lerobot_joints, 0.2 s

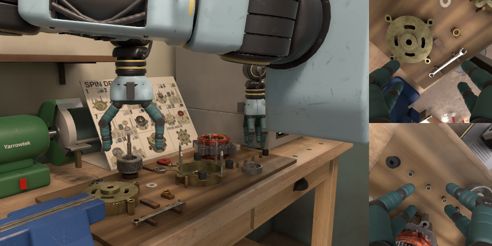R joints 88 78 -102 122 -97 80 94, 381 -309 79, -2 -1 -100, -66 75 1, 43, tips 19 -29 131, 19 29 131, -19 29 131, -19 -29 131. L joints 99 55 -97 126 -86 86 -61, 383 164 162, 1 -1 -100, -66 -75 0, 87, tips 18 52 131, 19 -51 131, -19 -51 131, -19 51 131. Torso joints 762. Base. Camera -135 573 318, 67 -72 -18, -74 -68 0
{"right_j1.pos": 88.5, "right_j2.pos": 77.9, "right_j3.pos": -102.0, "right_j4.pos": 122.3, "right_j5.pos": -97.1, "right_j6.pos": 80.1, "right_j7.pos": 93.9, "right_grip.pos": 38, "right_thumb_x.pos": 18.6, "right_thumb_y.pos": -29.5, "right_thumb_z.pos": 131.1, "right_index_x.pos": 18.6, "right_index_y.pos": 29.4, "right_index_z.pos": 131.1, "right_middle_x.pos": -18.6, "right_middle_y.pos": 29.3, "right_middle_z.pos": 130.9, "right_ring_x.pos": -18.6, "right_ring_y.pos": -29.4, "right_ring_z.pos": 130.7, "left_j1.pos": 99.2, "left_j2.pos": 54.8, "left_j3.pos": -97.1, "left_j4.pos": 125.6, "left_j5.pos": -86.0, "left_j6.pos": 86.4, "left_j7.pos": -60.6, "left_grip.pos": 78, "left_thumb_x.pos": 18.5, "left_thumb_y.pos": 51.5, "left_thumb_z.pos": 131.0, "left_index_x.pos": 18.6, "left_index_y.pos": -51.3, "left_index_z.pos": 131.0, "left_middle_x.pos": -18.6, "left_middle_y.pos": -50.7, "left_middle_z.pos": 131.4, "left_ring_x.pos": -18.6, "left_ring_y.pos": 51.3, "left_ring_z.pos": 131.4, "t1.pos": 762.1, "forward.pos": 0.0, "left.pos": 0.0, "turn_left.pos": 0.0}

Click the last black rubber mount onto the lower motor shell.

{"right_j1.pos": 86.6, "right_j2.pos": 81.7, "right_j3.pos": -102.0, "right_j4.pos": 114.9, "right_j5.pos": -97.2, "right_j6.pos": 77.2, "right_j7.pos": 83.0, "right_grip.pos": 38, "right_thumb_x.pos": 18.6, "right_thumb_y.pos": -29.8, "right_thumb_z.pos": 131.0, "right_index_x.pos": 18.6, "right_index_y.pos": 28.7, "right_index_z.pos": 131.1, "right_middle_x.pos": -18.6, "right_middle_y.pos": 30.0, "right_middle_z.pos": 130.8, "right_ring_x.pos": -18.6, "right_ring_y.pos": -29.6, "right_ring_z.pos": 130.6, "left_j1.pos": 99.4, "left_j2.pos": 55.7, "left_j3.pos": -96.9, "left_j4.pos": 126.3, "left_j5.pos": -85.2, "left_j6.pos": 87.3, "left_j7.pos": -60.9, "left_grip.pos": 78, "left_thumb_x.pos": 18.5, "left_thumb_y.pos": 51.6, "left_thumb_z.pos": 131.0, "left_index_x.pos": 18.6, "left_index_y.pos": -51.0, "left_index_z.pos": 130.6, "left_middle_x.pos": -18.6, "left_middle_y.pos": -51.1, "left_middle_z.pos": 131.3, "left_ring_x.pos": -18.6, "left_ring_y.pos": 51.6, "left_ring_z.pos": 131.4, "t1.pos": 762.1, "forward.pos": 0.0, "left.pos": 0.1, "turn_left.pos": 0.0}
